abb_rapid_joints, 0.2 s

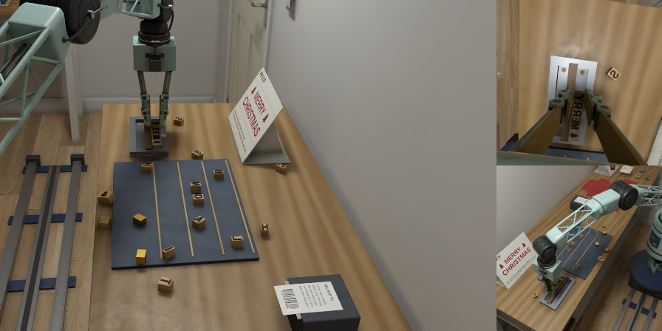R joints -16 63 45 0 72 -24, 1050 284 55, 0 0 -100, 64 -77 0, 24. Torso joints 6. Base. Camera -185 -690 820, 77 40 -51, 50 -86 7
MoveAbsJ [-15.6,62.7,45.0,-0.1,72.4,-24.5], vmax, fine, tool0;
g_MoveTo 24.2;
Set_torso [6.1];
Set_base [0.0,0.0,0.0];

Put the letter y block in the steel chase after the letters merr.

MoveAbsJ [-15.5,62.9,45.1,0.0,72.3,-24.6], vmax, fine, tool0;
g_MoveTo 14.7;
Set_base [0.1,0.1,0.0];
